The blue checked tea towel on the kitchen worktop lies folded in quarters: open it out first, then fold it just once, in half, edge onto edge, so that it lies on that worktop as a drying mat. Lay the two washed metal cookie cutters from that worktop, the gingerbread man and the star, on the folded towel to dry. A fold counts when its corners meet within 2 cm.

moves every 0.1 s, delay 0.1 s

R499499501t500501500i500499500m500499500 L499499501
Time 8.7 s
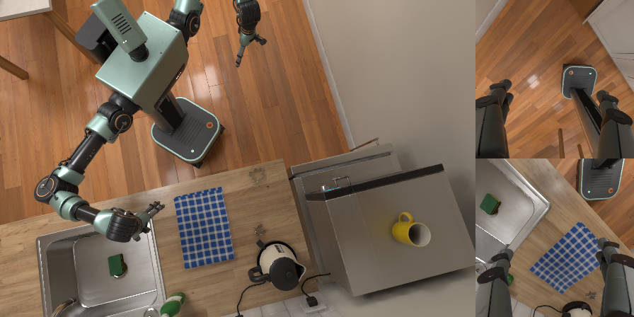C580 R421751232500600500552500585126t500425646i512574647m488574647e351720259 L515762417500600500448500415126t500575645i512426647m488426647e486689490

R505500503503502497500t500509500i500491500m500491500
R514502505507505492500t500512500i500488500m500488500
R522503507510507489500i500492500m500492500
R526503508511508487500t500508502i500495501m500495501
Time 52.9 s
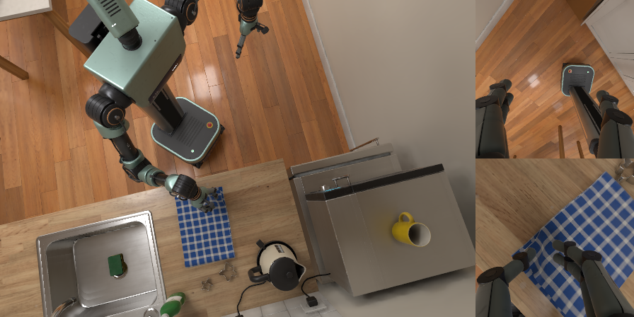C580 R476788247534589471451491413025t500463645i512505647m488504647e395782286 L515745417500600500448500415126t500575645i512426647m488426647e486671489

Rt500505500
Rt500506500
Rt500506500
Rt500506500
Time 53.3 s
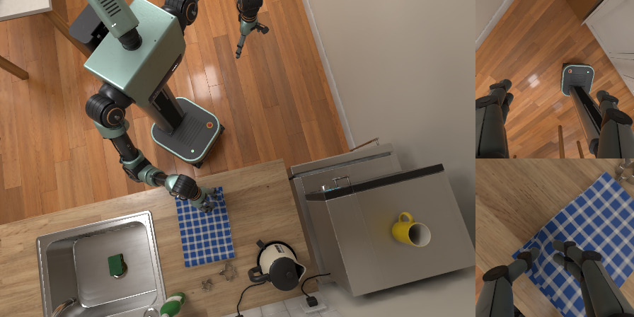C580 R476788247534589471451491413019t500469646i512505647m488504647e395782286 L515745417500600500448500415126t500575645i512426647m488426647e486671489

Rt500506500
Rt500506500
Rt500506500
Rt500506500
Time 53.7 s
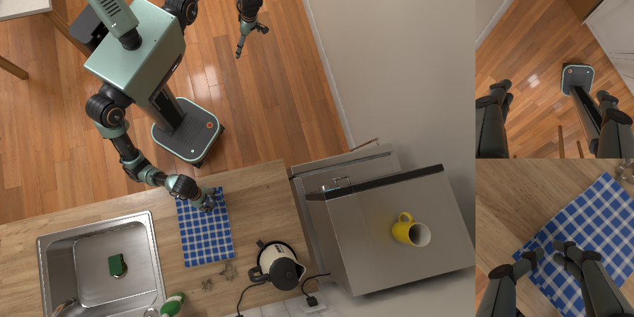C580 R476788247534589471451491413011t500476646i512505647m488504647e395782286 L515745417500600500448500415126t500575645i512426647m488426647e486671489

Rt500506500
R499498500t500506500 L499498501
R499493500t500506500e500494500 L499493501e500493499
R499484500t500506500e500485500 L499484500e500484499
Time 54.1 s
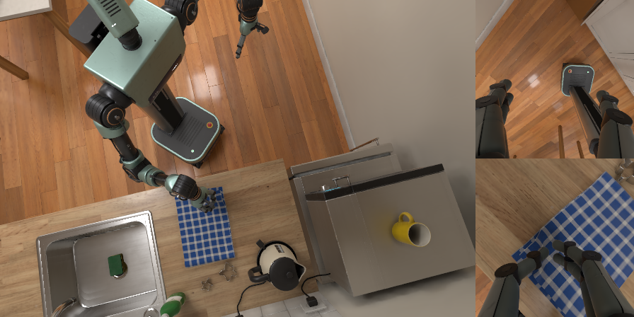C580 R476788247534589471451491413004t500483646i512505647m488504647e396782286 L515745417500600500448500415126t500575645i512426647m488426647e486671490

R499476500t500506500e501478500 L499477500e499475498
R499472500t500506500e502476499 L498472501e496470497
R499473500t500506500e502477499 L498472501e496470497
R499476500t500512494i500490495m500491495e501478500 L499475500e498474498
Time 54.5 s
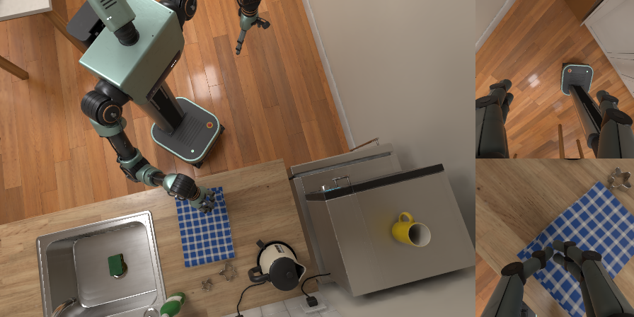C580 R476779247534589471451491413000t500490646i512505647m488504647e396774286 L515736417500600500448500415126t500575645i512426647m488426647e485662489

R499478500t500519489i500484492m500484492e500478501 L499478500e501478499
R499480501t500523485i500481489m500481489e499479502 L499481501e503481500
R499484501t500523485i500481489m500481489e497481503 L499485501e506487502
Rt500517490i500486493m500486493 L499492501e505493502
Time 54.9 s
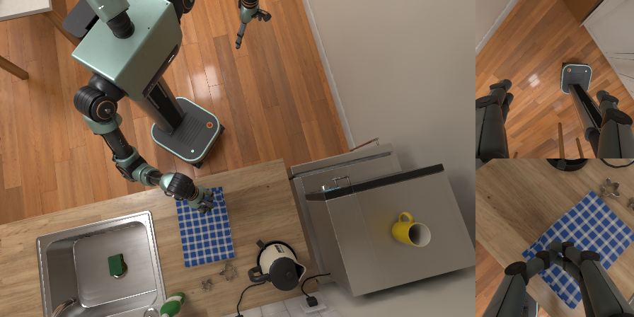C580 R476770247534589471451491413000t500497643i512501645m488501645e396764286 L515727417500600500448500415126t500575645i512426647m488426647e485653489

Rt500510494i500492496m500492496
Rt500503498i500497499m500497499
Rt500497501i500502501m500502501
Rm500502501
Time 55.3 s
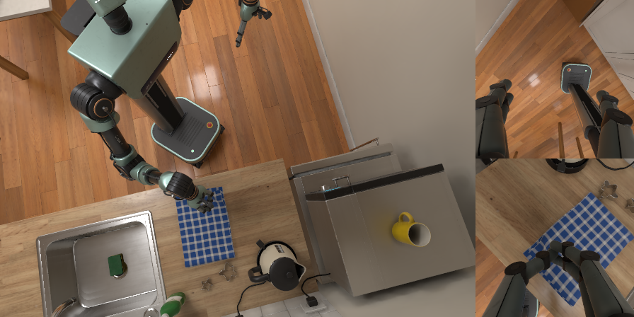C580 R476768247534589471451491413000t500496644i512501645m488501645e395762287 L515725417500600500448500415126t500575645i512426647m488426647e486651489

R499499500t500498500i500502500m500502500
R499505501501500500500t500494501i500507501m500507501
R500513502502500501500t500484501i500518501m500518501
R501518503503501502500t500479501i500523501m500523501
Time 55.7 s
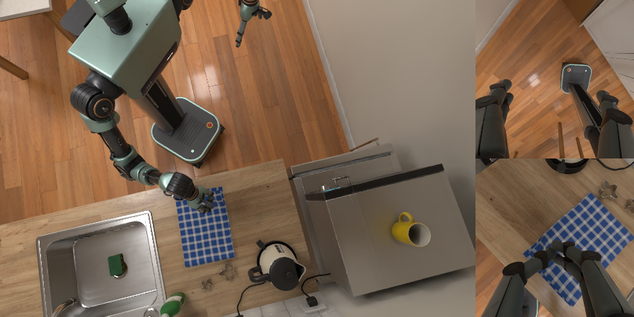C580 R476769247534590472451491413000t500493644i512504646m488504646e395762287 L515725417500600500448500415126t500575645i512426647m488426647e486652490

R502518504503501503500t500483500i500519500m500519500
R502518504503500503500t500491500i500511500m500511500
R501518504503501503500
R501519504504501504500m500501500
